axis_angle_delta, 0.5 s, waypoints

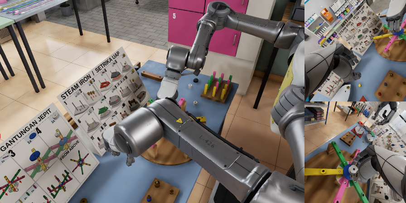R 499 208 127, 0 -1 -100, -3 100 -1, 24, tips 15 28 135, 26 68 135, 7 68 135, -11 46 61. L 483 533 244, 0 0 -100, -92 40 0, 32, tips 15 -27 134, 25 -75 135, 7 -75 135, -11 -44 71. Base. Camera 205 849 804, 38 -65 -66, -87 -48 -2

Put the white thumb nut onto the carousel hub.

right position: 0.0 0.0 -0.3; gripper: 0.8; thumb: -0.1 0.7 -0.2; index: 0.0 -0.5 -0.2; middle: 0.0 -0.3 -0.1; ring: 0.0 0.0 0.0
left position: -0.1 0.0 0.0; rotation: -0.78 0.41 0.47 0.3; gripper: 3.3; thumb: 0.0 0.1 0.0; index: 0.0 0.1 0.0; middle: 0.0 0.0 0.0; ring: 0.0 0.0 0.0
base: 0.0 0.0 0.0
